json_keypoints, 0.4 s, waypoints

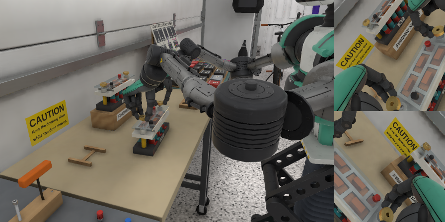R 539 -89 964, 1 -2 -100, 97 26 1, 18, tips 14 30 125, 24 63 125, 6 63 126, -10 43 56, -22 42 51. L 538 95 984, -1 0 -100, -87 50 1, 19, tips 15 -29 124, 23 -63 125, 6 -62 125, -10 -42 56, -22 -42 51. Base. Camera 278 766 1298, 24 -89 -38, -96 -26 0
{"right": {"points": [537.2, -86.6, 1084.5, 520.3, -93.9, 964.4, 557.0, -84.0, 964.6], "thumb": [14.5, 29.8, 124.6], "index": [23.6, 62.7, 125.3], "middle": [5.8, 63.0, 125.5], "ring": [-10.4, 42.9, 56.0], "little": [-22.1, 42.1, 50.8]}, "left": {"points": [538.4, 95.1, 1103.8, 520.9, 105.0, 983.9, 554.4, 85.7, 983.7], "thumb": [15.2, -29.0, 124.3], "index": [23.4, -63.2, 125.4], "middle": [5.6, -62.1, 125.1], "ring": [-10.5, -42.3, 56.1], "little": [-22.1, -42.1, 50.6]}, "base": [0.0, 0.0, 0.000]}

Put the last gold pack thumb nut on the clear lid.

{"right": {"points": [537.0, -86.2, 1083.7, 527.3, -91.7, 963.7, 549.6, -85.6, 963.8], "thumb": [14.8, 41.9, 121.5], "index": [22.7, 57.5, 124.0], "middle": [5.7, 55.0, 122.5], "ring": [-10.7, 43.2, 56.0], "little": [-21.8, 42.1, 50.7]}, "left": {"points": [538.1, 95.4, 1098.4, 527.6, 101.3, 978.4, 548.4, 89.3, 978.4], "thumb": [16.2, -40.6, 121.5], "index": [23.1, -56.7, 123.5], "middle": [5.5, -57.2, 123.3], "ring": [-10.7, -42.5, 56.0], "little": [-21.7, -42.2, 50.5]}}
